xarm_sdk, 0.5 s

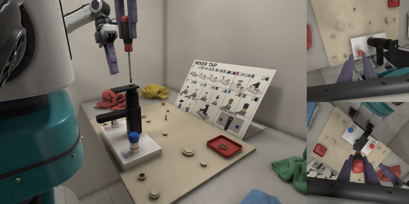R 333 99 397, 1 1 -100, -47 88 0, 29. L 332 264 261, 0 -33 -94, 0 -94 33, 24. Base. Camera 117 -397 382, 49 79 -36, 85 -53 -2
right.set_servo_cartesian([333.3, 98.6, 396.8, 179.8, 0.5, -152.2])
right.set_gripper_position(190)
left.set_servo_cartesian([332.5, 264.4, 260.6, 160.4, -0.2, 0.0])
left.set_gripper_position(161)
base.move(0.0, 0.0, 0.0)

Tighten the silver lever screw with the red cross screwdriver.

right.set_servo_cartesian([332.3, 98.6, 396.7, 179.9, 0.6, -125.1])
right.set_gripper_position(2)
left.set_servo_cartesian([332.4, 264.4, 260.5, 160.4, -0.2, 0.0])
base.move(-0.2, 0.0, 0.0)
